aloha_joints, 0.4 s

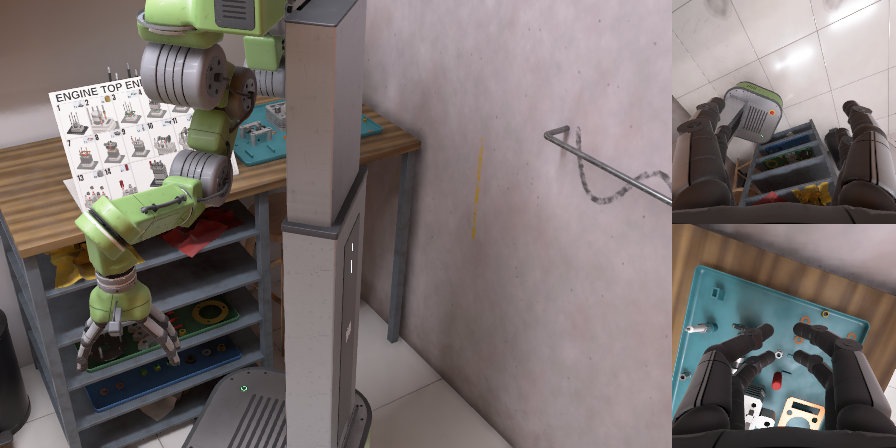R joints 89 13 69 10 18 -89 143, 55 -789 903, -14 -30 -94, -91 41 0, 21, tips 18 -19 146, 18 18 147, -18 19 146, -18 -19 146. L joints 87 -58 89 80 124 143 -121, 95 468 925, 0 0 -100, 93 37 0, 126, tips 18 74 147, 18 -74 147, -18 -74 147, -18 74 147. Torso joints 732. Base. Camera -445 1278 1782, 20 -82 -54, -97 -25 2
[1.519, -1.016, 1.549, 1.393, 2.162, 2.499, -2.120, 1.00, 0.018, 0.074, 0.147, 0.018, -0.074, 0.147, -0.018, -0.074, 0.147, -0.018, 0.074, 0.147, 1.553, 0.222, 1.205, 0.182, 0.307, -1.553, 2.490, 0.17, 0.018, -0.019, 0.146, 0.018, 0.018, 0.147, -0.018, 0.019, 0.146, -0.018, -0.019, 0.146, 0.732, 0.000, 0.000, 0.000]

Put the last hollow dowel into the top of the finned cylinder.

[1.518, -1.015, 1.548, 1.393, 2.162, 2.498, -2.118, 1.00, 0.018, 0.074, 0.147, 0.018, -0.074, 0.147, -0.018, -0.074, 0.147, -0.018, 0.074, 0.147, 1.653, 0.373, 0.991, 0.152, 0.136, -1.430, 2.717, 0.17, 0.018, -0.019, 0.146, 0.018, 0.018, 0.147, -0.018, 0.019, 0.146, -0.018, -0.019, 0.146, 0.732, 0.000, 0.000, 0.000]
